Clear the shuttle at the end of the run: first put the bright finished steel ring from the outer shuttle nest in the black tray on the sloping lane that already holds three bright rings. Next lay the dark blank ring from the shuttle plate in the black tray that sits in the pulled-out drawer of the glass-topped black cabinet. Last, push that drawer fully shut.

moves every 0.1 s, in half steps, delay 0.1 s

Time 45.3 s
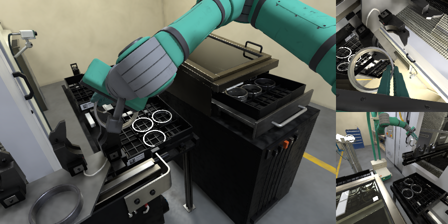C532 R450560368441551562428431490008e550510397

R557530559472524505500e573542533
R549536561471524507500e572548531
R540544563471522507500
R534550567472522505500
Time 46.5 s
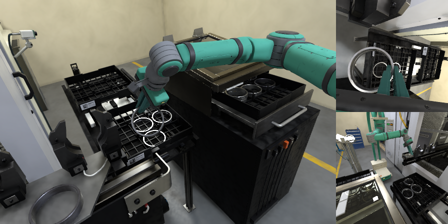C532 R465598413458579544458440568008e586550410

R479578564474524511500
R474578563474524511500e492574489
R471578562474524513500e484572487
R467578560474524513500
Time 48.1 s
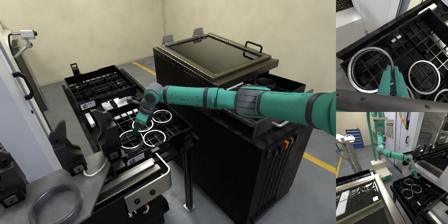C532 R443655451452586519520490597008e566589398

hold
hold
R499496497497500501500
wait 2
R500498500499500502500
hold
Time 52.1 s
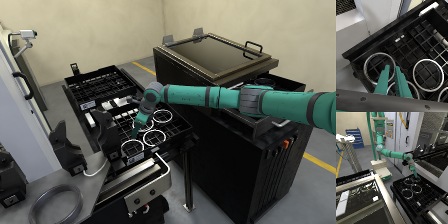C532 R445651445453587517522493597016e569588399

R537430424492508489504
R537436420491508488500
R539440417489510487504
R538444414489510487500
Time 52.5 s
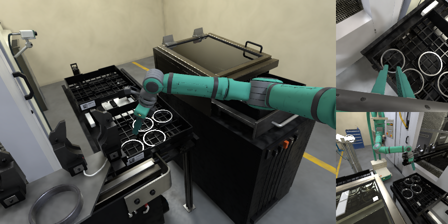C532 R453635429461590516528495596023e576583402

R538446411490510485504
R536448410490512485500
R532448408490512485503
R528450404488512484500
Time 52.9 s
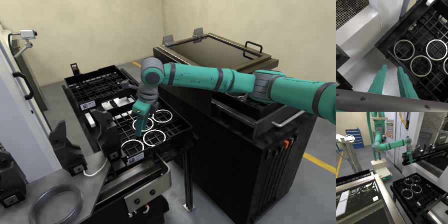C532 R462623410470595513536498593031e577578405

R523452401488514484504
R514454400490514485500e457440508
R504458397490514485504e451408510
R491460399490516485500e439400503
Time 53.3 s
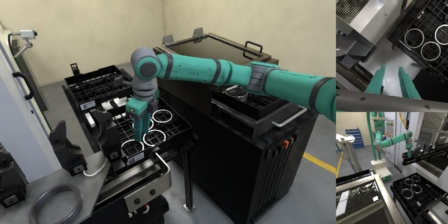C532 R467612389481598509545500589038e570569406

R478462399489516487500e427416492
R463466402490516490500e411446479
R449472406491516491500e406448471
R439478412493516492500e404442463
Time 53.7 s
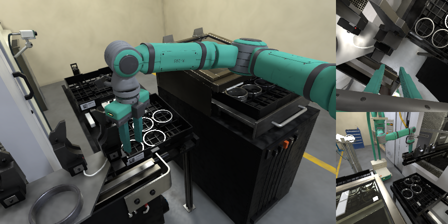C532 R462604367491599505556501583042e555551405

R432480417495516493500e403458456
R426484423494514494500
R424486426496514495500
R428486435499512497500
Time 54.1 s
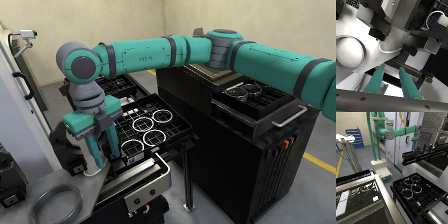C532 R448599348497600501566501575042e533542395

R436490442498510499500
R451494457498508499500
R465496472
R482496488499502502500
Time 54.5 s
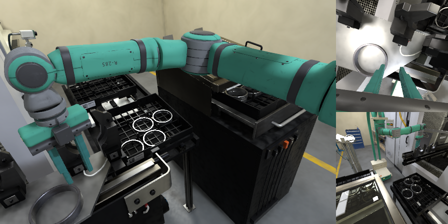C532 R434597336500600500572500570042e517539383

R495498497
hold
hold
R498524499
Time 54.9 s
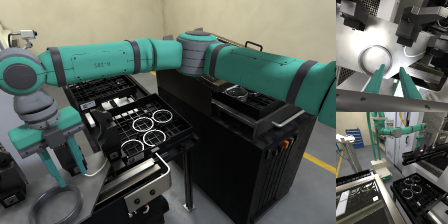C532 R432597334500600500572500569042e515539381

R497548496
R497556496
R498552499
R500544500
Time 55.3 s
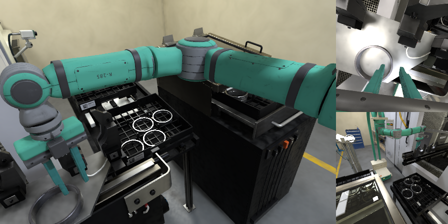C532 R431605334500600499572500569042e515543381

R500536500
R498520499
hold
hold
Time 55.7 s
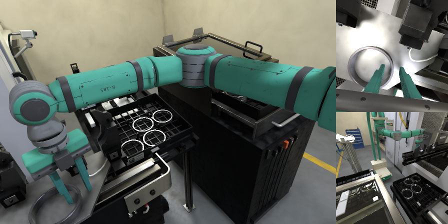C532 R431613333500600499572500569042e515547382

R502498501500500500460
R502498501500500500460
R500500500500500500472
hold
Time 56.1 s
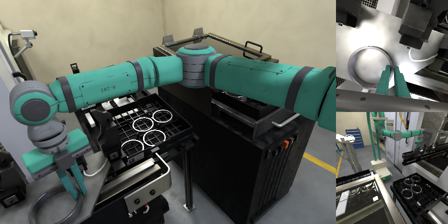C532 R431613333500600500572500569007e515547382

hold
hold
R500482500
R500462500e496486498
R498448499
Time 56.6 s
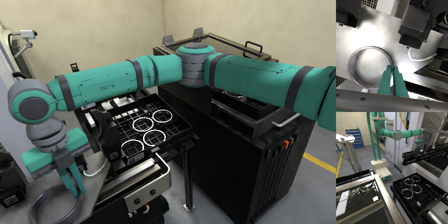C532 R431610334500600500572500569007e515546382

R498444499
R500452500
R500466500
R500482500500500500500
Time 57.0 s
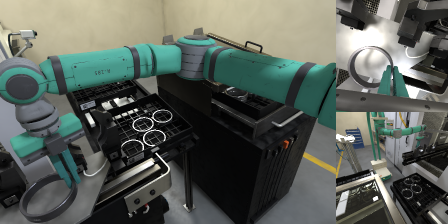C532 R431600333500600500572500569007e515541381

hold
hold
hold
R519490515498498504500
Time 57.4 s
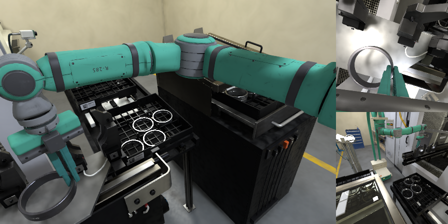C532 R431599333501600501572499569007e514540381

R543484530498494504500
R564478546498492504500
R576478553499490502500
R583480564499488502500e587506557
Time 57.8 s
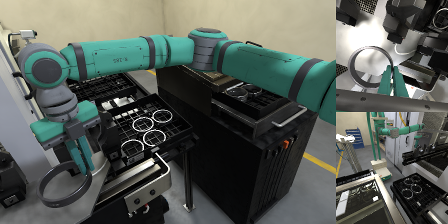C532 R442596341498600500569501573007e523539388

R583486564497488501500
R584490567497490501500
R583492569497490501500e604472543
R582496570497490501500e605468537
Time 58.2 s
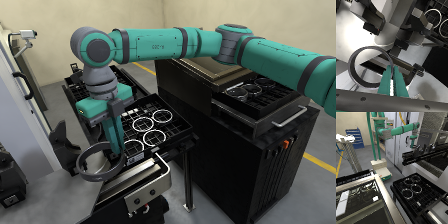C532 R460594356497600500562502578007e543540400

R582498570499490502500
R581502572499492502500
R581502572498492499500
R579506573498492499500
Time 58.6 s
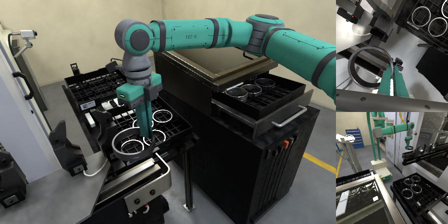C532 R478594372497600499556503583007e567537408

R577508572498492499500
R579510573498492499500e593522505
R578510575499492502500
R576512574499492502500
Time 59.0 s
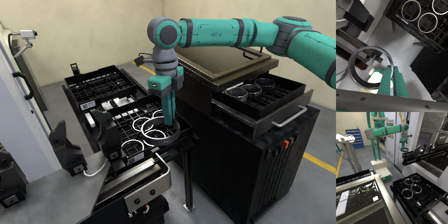C532 R496597388497600498550503586007e588540410

R577514572498492499500
R576514574498494499500
R576514574500494500500
R576516574500494500500
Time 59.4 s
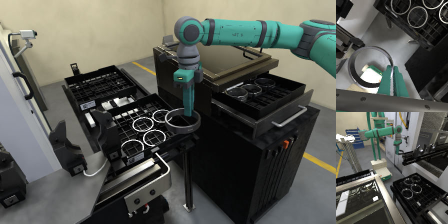C532 R513600404497600498545503589007e608544408

R576518574498494499500e564520483
R576518574498494499500e560520483
R574518573500492500500e556514481
R574518573500492500500e552512481
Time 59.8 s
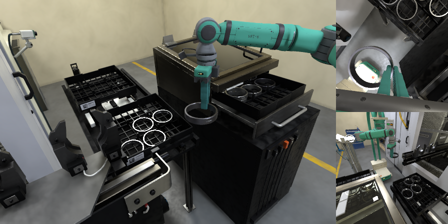C532 R530605421498600498540503591007e623548404

R575518571500494500500
R577518572500494500500
R576518574500494500500
R574518573500494500500
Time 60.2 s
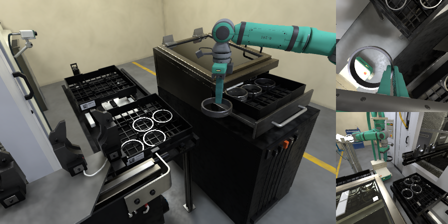C532 R547609437499600498535503594007e634551400

R577518572500494500500
R577518572500494500500
R577518572500494500500
R576518569501496498500e514510492
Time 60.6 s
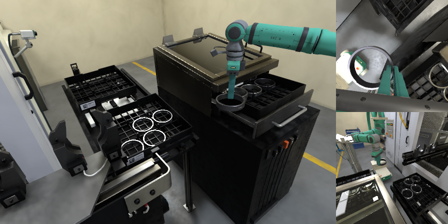C532 R564614454499600498530502595007e641552397

R578518570501496498500
R578518570500494500500
R578518570502494501500
R579518568503494499500
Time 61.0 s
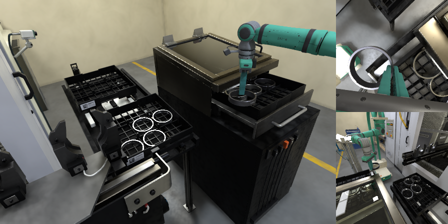C532 R582619469499600498526502597007e643553395

R577518567503494499500
R574520564502494501500
R567522557502494501500
R549524540
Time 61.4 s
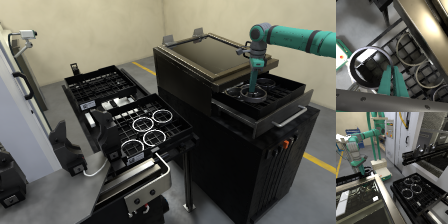C532 R599624484499600500521500598007e642554396

R529524525
R512514511
R503502504
hold
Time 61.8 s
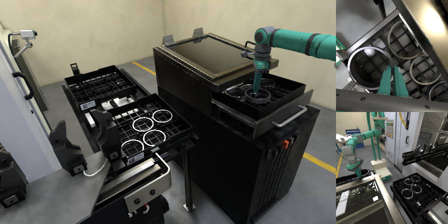C532 R605629489499600501520499598007e639556397

R498496499
R498500499498498499500
R499518497
R498536495
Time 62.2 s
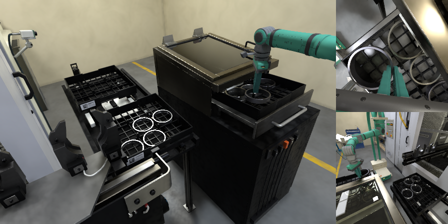C532 R605629489499600501519499598007e639556397

R499546497
R499546497
R498538499
R501526498
